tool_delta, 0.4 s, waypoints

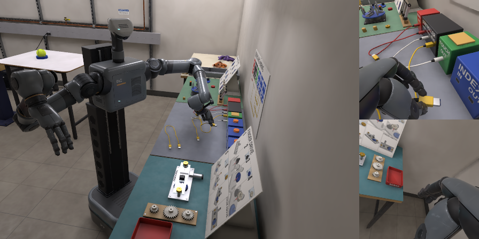R -399 473 711, 0 100 0, 78 0 -63, 96, tips 17 -13 122, 29 106 123, 6 107 125, -18 107 121. L 229 720 1342, 48 86 -17, -13 -12 -98, 0, tips 15 -35 123, 25 -58 124, 6 -45 63, -14 -42 57. Base. Camera 789, 2 46 89, 100 -4 0

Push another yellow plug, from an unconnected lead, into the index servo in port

R500500500 L515472525516504473500t508473488i498526486m500500501r500500500
